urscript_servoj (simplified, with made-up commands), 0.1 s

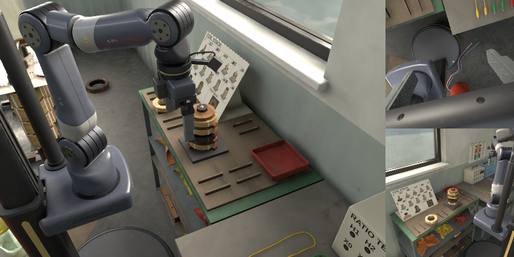R joints 48 7 69 0 104 -48, 292 -261 457, 0 0 -100, 0 -100 0, 110. Torso joints 531. Base. Camera 119 -799 881, 28 73 -62, 92 -39 -4
servoj([0.8436, 0.1236, 1.2111, -0.0003, 1.8069, -0.8435])
rq_move(0)
set_torso([0.531])
set_base([0.000, 0.000, 0.0000])

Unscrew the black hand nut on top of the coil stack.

servoj([0.8273, 0.1179, 1.2218, -0.0003, 1.8021, -0.8099])
set_base([0.000, 0.000, -0.0002])
